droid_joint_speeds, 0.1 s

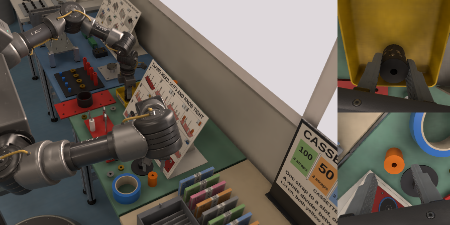R joints 114 27 -126 112 -60 11 111, 493 -223 94, 0 0 -100, -87 50 0, 52. L joints 102 23 -126 76 -62 18 -46, 615 270 44, 0 0 -100, -17 -98 0, 34. Torso joints 697. Camera 105 -903 1064, 40 63 -66, 87 -49 6

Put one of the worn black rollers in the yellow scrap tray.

[0.00, 0.00, 0.00, 0.00, 0.00, 0.00, 0.00, 0.53, -0.01, -0.01, 0.00, -0.03, 0.00, 0.01, -0.01, 1.00, -0.001]
